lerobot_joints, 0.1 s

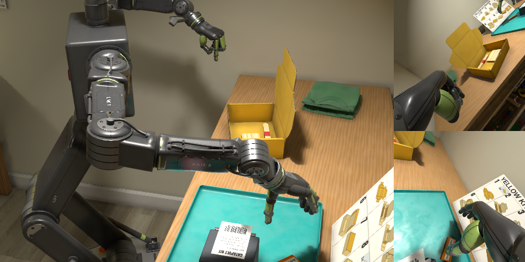R joints 84 95 -91 88 111 -48 -33, 419 -549 972, 3 1 -100, 96 29 3, 86, tips 15 -3 124, 21 98 126, 4 97 126, -13 98 122, -27 96 107. L joints 59 90 -62 119 108 -37 -25, 425 295 1022, 19 -18 -97, -70 67 -26, 0, tips 21 -44 81, 18 -48 125, 6 -43 74, -10 -40 67, -22 -38 60. Torso joints 443. Base. Camera 67 -1422 1732, 14 85 -50, 98 -17 -2
{"right_j1.pos": 83.7, "right_j2.pos": 95.1, "right_j3.pos": -91.1, "right_j4.pos": 87.7, "right_j5.pos": 110.9, "right_j6.pos": -48.4, "right_j7.pos": -33.4, "right_grip.pos": 89, "right_thumb_x.pos": 15.0, "right_thumb_y.pos": -3.3, "right_thumb_z.pos": 124.5, "right_index_x.pos": 20.9, "right_index_y.pos": 97.8, "right_index_z.pos": 125.7, "right_middle_x.pos": 4.0, "right_middle_y.pos": 97.0, "right_middle_z.pos": 125.6, "right_ring_x.pos": -12.8, "right_ring_y.pos": 98.2, "right_ring_z.pos": 121.8, "right_little_x.pos": -26.9, "right_little_y.pos": 95.7, "right_little_z.pos": 106.6, "left_j1.pos": 58.5, "left_j2.pos": 90.0, "left_j3.pos": -62.0, "left_j4.pos": 119.0, "left_j5.pos": 107.6, "left_j6.pos": -37.3, "left_j7.pos": -24.8, "left_grip.pos": 0, "left_thumb_x.pos": 21.5, "left_thumb_y.pos": -44.2, "left_thumb_z.pos": 80.6, "left_index_x.pos": 17.6, "left_index_y.pos": -47.9, "left_index_z.pos": 124.6, "left_middle_x.pos": 6.4, "left_middle_y.pos": -43.4, "left_middle_z.pos": 74.3, "left_ring_x.pos": -9.8, "left_ring_y.pos": -39.9, "left_ring_z.pos": 66.6, "left_little_x.pos": -22.0, "left_little_y.pos": -38.3, "left_little_z.pos": 59.8, "t1.pos": 442.9, "forward.pos": 0.0, "left.pos": 0.0, "turn_left.pos": 0.0}

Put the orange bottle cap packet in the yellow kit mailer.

{"right_j1.pos": 82.9, "right_j2.pos": 94.0, "right_j3.pos": -92.1, "right_j4.pos": 81.8, "right_j5.pos": 116.0, "right_j6.pos": -49.8, "right_j7.pos": -41.8, "right_grip.pos": 90, "right_thumb_x.pos": 15.0, "right_thumb_y.pos": -3.9, "right_thumb_z.pos": 124.5, "right_index_x.pos": 20.8, "right_index_y.pos": 97.8, "right_index_z.pos": 125.8, "right_middle_x.pos": 4.1, "right_middle_y.pos": 96.5, "right_middle_z.pos": 125.6, "right_ring_x.pos": -12.7, "right_ring_y.pos": 97.5, "right_ring_z.pos": 121.5, "right_little_x.pos": -27.5, "right_little_y.pos": 98.2, "right_little_z.pos": 105.4, "left_j1.pos": 58.5, "left_j2.pos": 89.9, "left_j3.pos": -62.0, "left_j4.pos": 119.0, "left_j5.pos": 107.6, "left_j6.pos": -37.3, "left_j7.pos": -24.8, "left_grip.pos": 0, "left_thumb_x.pos": 21.5, "left_thumb_y.pos": -44.3, "left_thumb_z.pos": 80.7, "left_index_x.pos": 17.2, "left_index_y.pos": -47.8, "left_index_z.pos": 124.8, "left_middle_x.pos": 6.4, "left_middle_y.pos": -43.4, "left_middle_z.pos": 74.2, "left_ring_x.pos": -9.8, "left_ring_y.pos": -39.9, "left_ring_z.pos": 66.5, "left_little_x.pos": -22.0, "left_little_y.pos": -38.3, "left_little_z.pos": 59.7, "t1.pos": 442.9, "forward.pos": 0.0, "left.pos": 0.0, "turn_left.pos": 0.0}
